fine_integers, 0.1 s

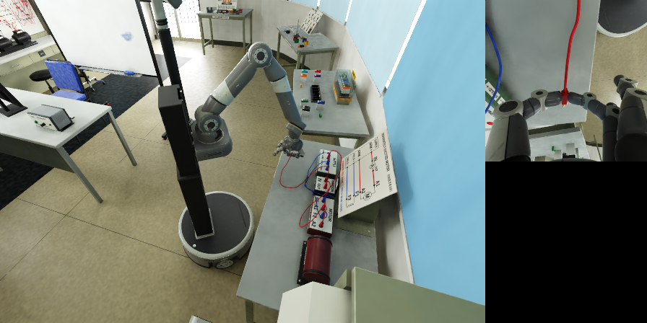R 531 -55 76, 12 23 -97, -75 66 6, 7, tips 0 -19 157, 30 95 176, 0 12 160, -30 95 176. Base. Camera -4 -1008 1062, 16 70 -70, 97 -25 -3
53064,-5524,7586,-11956,26696,2419,746,0,-1864,15676,3034,9499,17642,0,1212,16017,-3034,9486,17632,0,0,0

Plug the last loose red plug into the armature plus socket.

55446,-5598,9421,-14032,26910,1945,0,0,-912,15222,3034,9475,17657,0,-488,15016,-3034,9427,17639,0,-3,3
